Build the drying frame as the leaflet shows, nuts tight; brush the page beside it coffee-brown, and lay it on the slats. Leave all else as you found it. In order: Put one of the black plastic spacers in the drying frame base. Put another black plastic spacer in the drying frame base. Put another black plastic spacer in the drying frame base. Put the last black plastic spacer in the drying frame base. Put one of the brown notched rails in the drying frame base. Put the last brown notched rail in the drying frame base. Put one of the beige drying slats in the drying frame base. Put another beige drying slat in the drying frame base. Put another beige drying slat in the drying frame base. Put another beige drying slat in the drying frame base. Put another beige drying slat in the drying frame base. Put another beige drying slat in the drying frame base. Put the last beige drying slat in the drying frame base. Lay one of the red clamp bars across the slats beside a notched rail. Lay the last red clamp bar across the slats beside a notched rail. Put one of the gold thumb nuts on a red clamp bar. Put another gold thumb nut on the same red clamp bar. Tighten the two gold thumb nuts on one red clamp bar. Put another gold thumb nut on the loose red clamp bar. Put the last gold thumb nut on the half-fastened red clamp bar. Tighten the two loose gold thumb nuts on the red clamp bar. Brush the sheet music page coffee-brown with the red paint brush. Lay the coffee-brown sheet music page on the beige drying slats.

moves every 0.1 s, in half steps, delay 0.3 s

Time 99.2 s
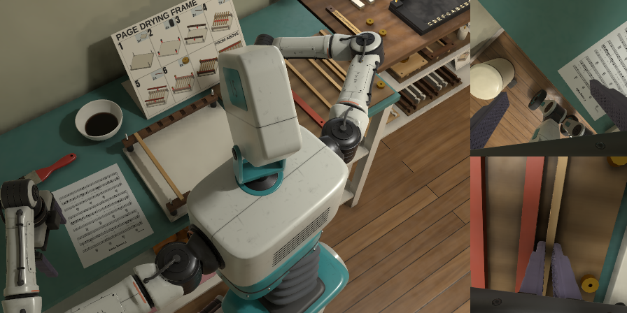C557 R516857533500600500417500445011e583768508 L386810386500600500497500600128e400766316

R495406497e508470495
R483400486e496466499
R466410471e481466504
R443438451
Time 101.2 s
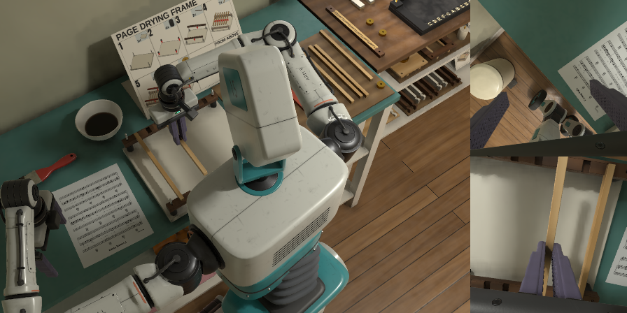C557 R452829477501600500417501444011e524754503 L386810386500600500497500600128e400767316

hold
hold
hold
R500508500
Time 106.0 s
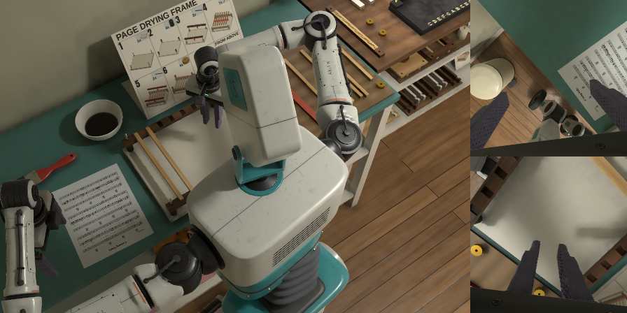C557 R479830496500600500410500543028e552753511 L386810386500600500497500600128e400767316

R547500533500536500500
R549500534498536499500
R548500536498536499500
R548500536501536498500
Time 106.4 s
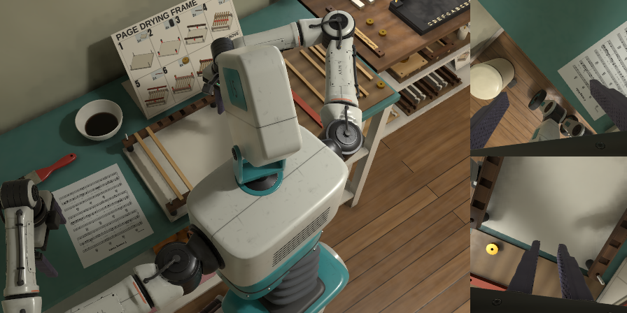C557 R489830504500600500425500566028e564753511 L386810386500600500497500600128e400766316

R547500533501536498500
R547500533500536500500
R546500535500536500500
R546500535501536498500
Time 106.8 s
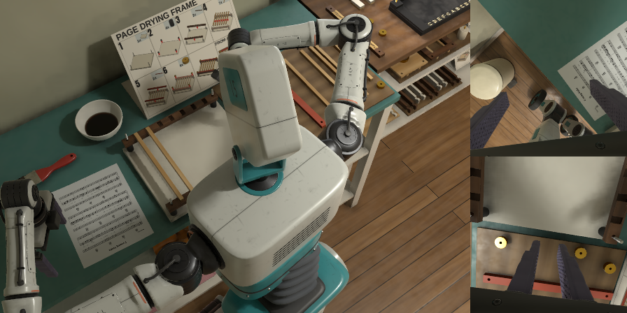C557 R499830511500600500446500584028e574755509 L386810386500600500497500600128e400767316

R546500535501536498500e532502487
R546500535500536500500
R548500536500536500500
R549502534501538498500
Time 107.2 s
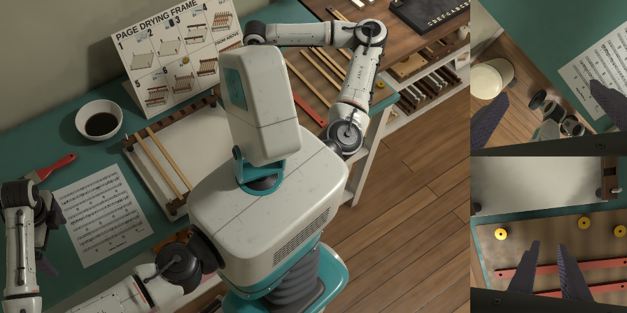C557 R510830519500600500471500596028e584757507 L386810386500600500497500600128e400767316

R547500533501536498500
R547500533500536500500
R548500536500536500500
R548500536501536498500
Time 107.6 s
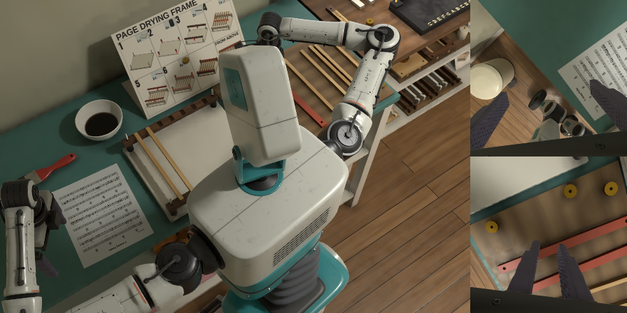C557 R520830527500600500499500600028e592759504 L386810386500600500497500600128e400767316

R546500535501536498500
R546500535500536500500
R547500533500536500500
R547500533500536500500
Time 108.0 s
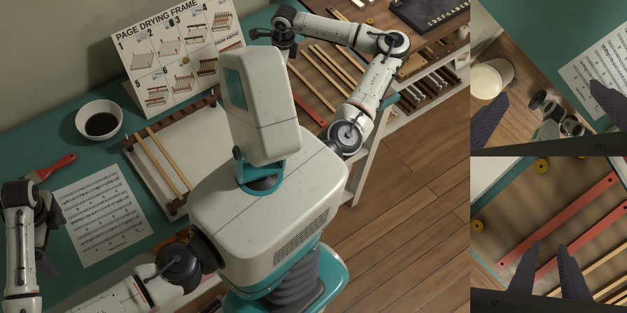C557 R530830535500600500526500597028e597761501 L386810386500600500497500600128e400767316

R546500535501536498500
R543502533501536498500
R539502528500536500500
R536502526500536500500
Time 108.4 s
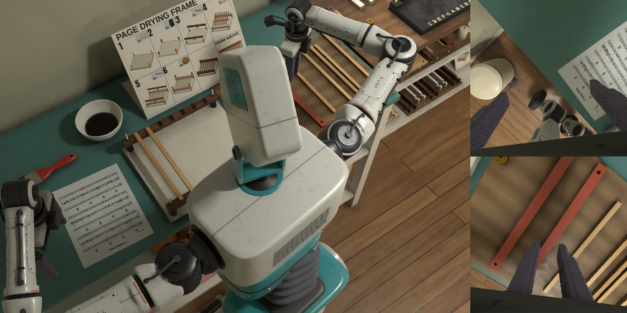C557 R540830542499600500551501586028e602763498 L386810386500600500497500600128e400767316

R534502525501534498500
R530504524501530498500
R529508521500520500500
R526512519500510500500
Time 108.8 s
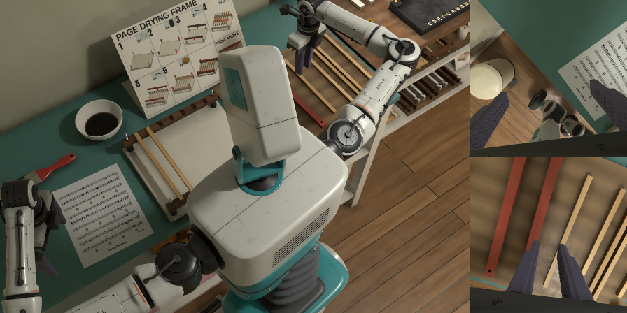C557 R549830549500600499573501568028e604764497 L386810386500600500497500600128e400767316

R514508512
hold
R500500500
hold
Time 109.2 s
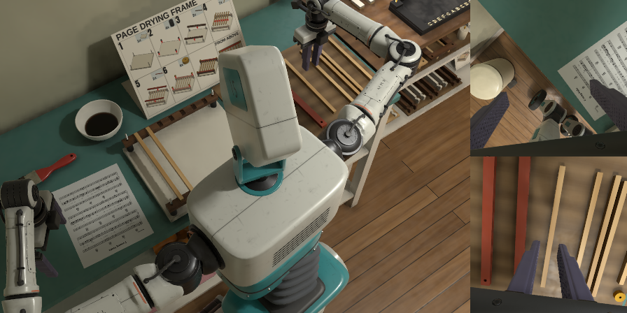C557 R555832553500600499583501556028e604765497 L386810386500600500497500600128e400767316

R500502500
R500514500
R500530500
R501556498e498502499
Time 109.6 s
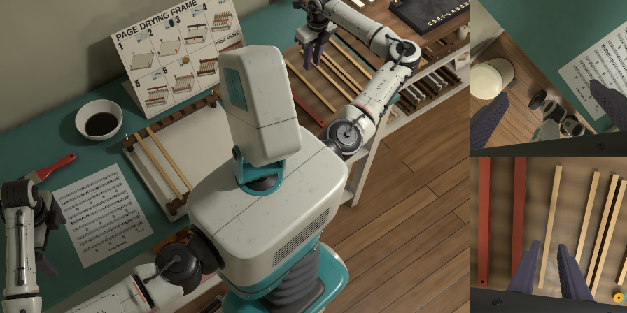C557 R556832554500600500583500556028e604765497 L386810386500600500497500600128e400767316

R501578498e496502502
R500582500502500501500
R500574500
R500554500
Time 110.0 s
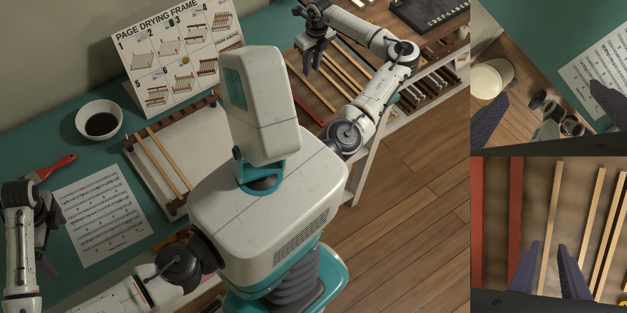C557 R556841554500600500583500556028e604765497 L386810386500600500497500600128e400767316

R500536500
R500518500
hold
hold
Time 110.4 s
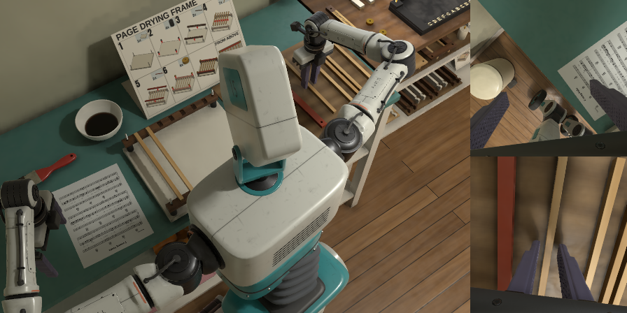C557 R556856554500600500583500556028e602767498 L386810386500600500497500600128e400767316

hold
R500500500
R500500500500500500479
hold
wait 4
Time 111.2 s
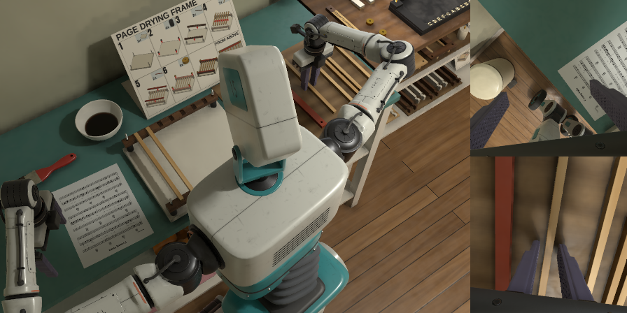C557 R556857554500600500583500556028e602767498 L386810386500600500497500600128e400767316

hold
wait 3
R500484500
R500462500
R500432500
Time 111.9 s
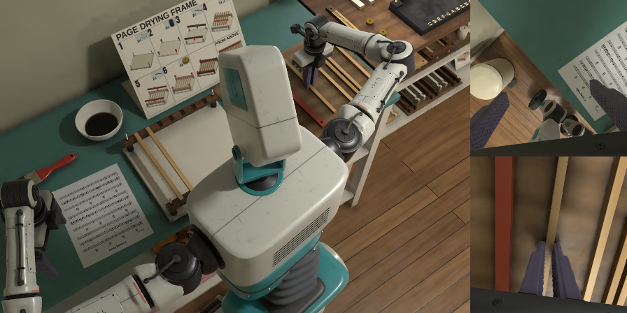C557 R556857554500600500583500556011e602767498 L386810386500600500497500600128e400767316

R497408498
R483400486
R465410473
R442438457
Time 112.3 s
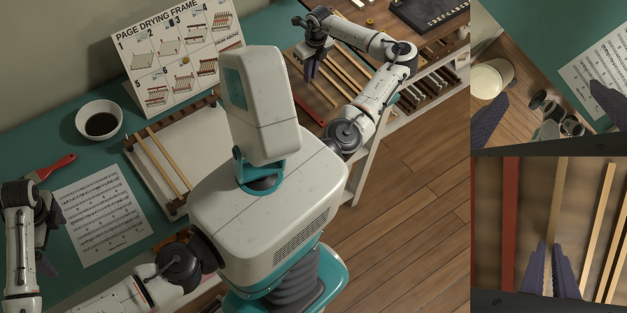C557 R556846554499600501583500556011e604767497 L386810386500600500497500600128e400767316

R422466444e480480513
R413486436
R411494435
R412502433
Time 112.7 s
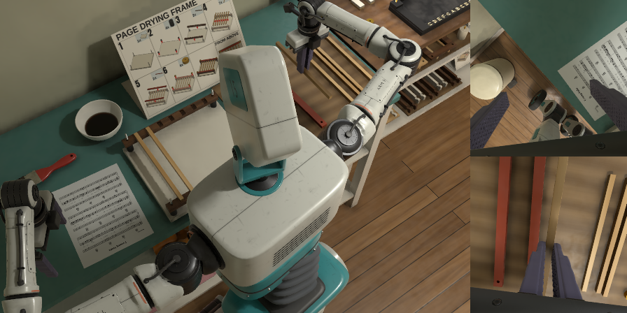C557 R547830547500600501583500556011e604764497 L386810386500600500497500600128e400767316

R409500434
R409500434
R409500434e440474526
R411500435
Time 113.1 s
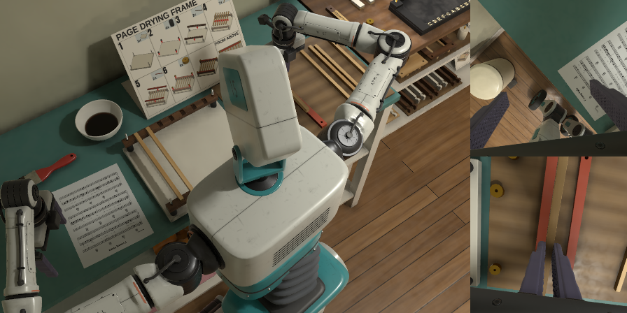C557 R528829532500600501583499556011e597760501 L386810386500600500497500600128e400767316

R411500435
R411500435
R411500435
R411500435e411478511
